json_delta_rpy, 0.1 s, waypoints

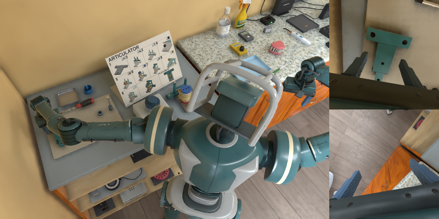R 384 -290 288, 0 0 -100, 0 100 0, 110. L 103 784 57, 0 0 -100, 68 -74 0, 71. Base. Camera -407 80 1119, 58 15 -80, 25 -97 1

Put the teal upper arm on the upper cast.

{"right": {"position": {"x": 0.1, "y": 0.0, "z": 0.0}}, "left": {"position": {"x": 0.3, "y": 0.0, "z": -9.4}, "grip": 0.52}, "base": {"forward": 0.1, "left": 0.0, "turn_left": 0.0}}
